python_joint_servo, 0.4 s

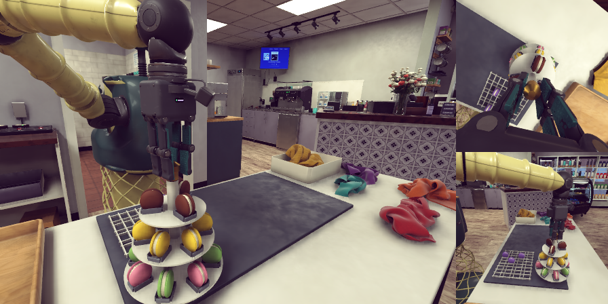R joints 130 39 45 80 123 80 22, 853 -356 1056, 0 0 -100, 7 -100 0, 27. Torso joints 555. Camera 1190 -568 1180, -66 71 -24, 73 68 2
arm.servo_j([2.262, 0.687, 0.781, 1.390, 2.142, 1.399, 0.375])
arm.gripper.move(0.027)
torso.move(0.555)

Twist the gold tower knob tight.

arm.servo_j([2.328, 0.627, 0.640, 1.391, 2.248, 1.328, 1.175])
arm.gripper.move(0.001)
